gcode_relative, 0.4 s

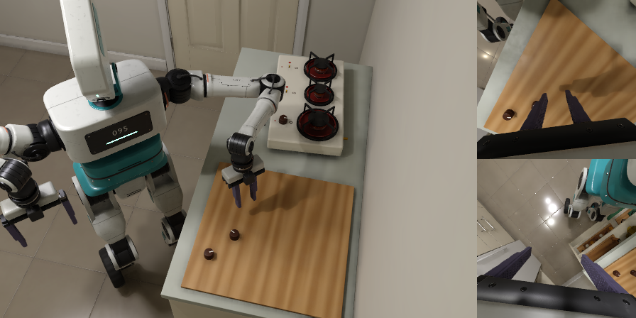R 330 -291 283, 0 0 -100, 0 100 0, 128. L 411 289 91, 14 0 -99, 0 100 0, 46. Base. Camera 1138 -163 1452, -52 30 -80, 50 87 0

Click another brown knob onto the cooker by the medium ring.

T2 G91 G1 X48.1 Y-61.0 Z-12.7 A-0.1 B-0.9 C-10.8 S46.1
